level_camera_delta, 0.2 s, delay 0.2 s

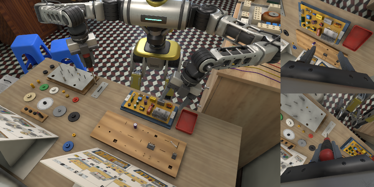R -242 486 584, 0 100 0, 91 0 40, 29. L 112 542 398, -39 92 -11, 88 33 -34, 74. Base. Camera 673, -2 77 64, 100 2 0

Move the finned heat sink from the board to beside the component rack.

R500499500500500500471 L480493505488506485500 B500500500
